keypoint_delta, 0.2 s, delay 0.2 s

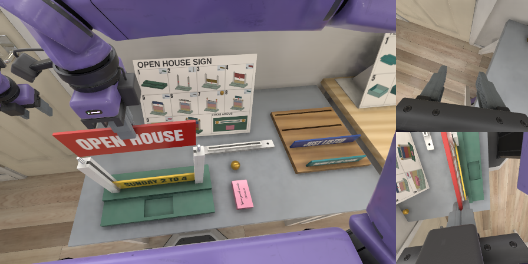R -132 276 190, 0 100 0, 11 0 -99, 5. L -515 441 373, -18 95 26, 96 11 27, 54. Base. Head -6 56. Camera 1384, 0 83 56, 100 0 0

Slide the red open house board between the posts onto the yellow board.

R500529500500501495499501505 L500500500 B500500500
